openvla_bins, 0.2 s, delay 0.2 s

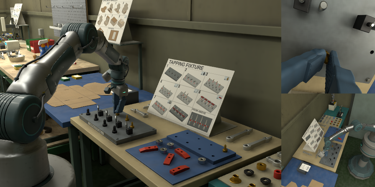R -115 86 1586, -6 91 40, -55 -37 75, 6. Base. Camera 560, -3 -96 -28

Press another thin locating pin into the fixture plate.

128 129 128 128 128 128 69 128 128 128
